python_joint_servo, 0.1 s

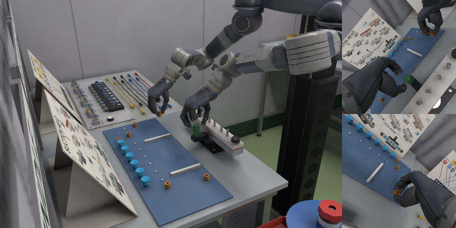R joints 62 49 -86 107 27 -75 39, 502 -214 65, 0 0 -100, 100 0 0, 7, tips 15 34 124, 24 57 125, 7 55 125, -10 43 55, -22 42 51. L joints 23 95 -110 109 49 -59 82, 457 9 107, 0 0 -100, -94 34 0, 36, tips 17 -21 124, 23 -72 125, 6 -72 125, -10 -41 61, -22 -40 55. Torso joints 621. Base. Camera 946 848 625, -38 -81 -45, -90 44 -3
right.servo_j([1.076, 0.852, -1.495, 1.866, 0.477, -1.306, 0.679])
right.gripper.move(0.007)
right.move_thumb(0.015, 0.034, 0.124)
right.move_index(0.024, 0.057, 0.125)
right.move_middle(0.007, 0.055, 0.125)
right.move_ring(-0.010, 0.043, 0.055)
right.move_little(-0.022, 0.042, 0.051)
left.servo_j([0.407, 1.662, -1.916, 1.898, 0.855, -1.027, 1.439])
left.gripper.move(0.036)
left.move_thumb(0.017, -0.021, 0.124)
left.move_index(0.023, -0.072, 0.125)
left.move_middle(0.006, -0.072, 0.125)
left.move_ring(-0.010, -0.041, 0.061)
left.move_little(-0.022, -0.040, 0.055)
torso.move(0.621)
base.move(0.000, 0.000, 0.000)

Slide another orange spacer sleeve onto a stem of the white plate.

right.servo_j([0.963, 0.859, -1.484, 1.970, 0.431, -1.453, 0.816])
right.gripper.move(0.000)
right.move_thumb(0.014, 0.044, 0.121)
right.move_index(0.024, 0.053, 0.124)
right.move_middle(0.006, 0.049, 0.122)
right.move_ring(-0.010, 0.043, 0.056)
right.move_little(-0.021, 0.042, 0.051)
left.servo_j([0.518, 1.693, -1.924, 1.913, 0.877, -0.992, 1.418])
left.gripper.move(0.035)
left.move_thumb(0.016, -0.021, 0.124)
left.move_middle(0.006, -0.073, 0.125)
left.move_ring(-0.010, -0.041, 0.065)
left.move_little(-0.022, -0.040, 0.056)
